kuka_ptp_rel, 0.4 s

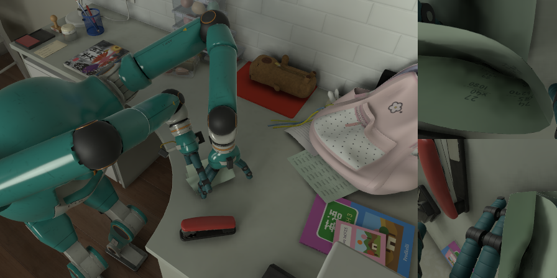R joints 157 -2 -96 82 89 -94 -31, 417 187 65, 62 -26 -74, -57 49 -65, 126, tips 0 -76 146, 12 74 147, -12 74 146. L joints -22 132 57 119 -75 66 115, 458 242 26, 10 -3 -99, 55 84 3, 126, tips 0 75 145, 12 -75 146, -12 -74 146. Torso joints 269. Camera 754 -259 829, -40 56 -73, 82 57 -1

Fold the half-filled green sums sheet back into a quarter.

R: SET_index({index_x 0.0, index_y 0.5, index_z -1.0})
L: PTP_REL {A1 0.21, A2 -1.21, A3 -0.54, A4 1.45, A5 -0.85, A6 -0.11, A7 0.40}
L: GRIP(125.8)
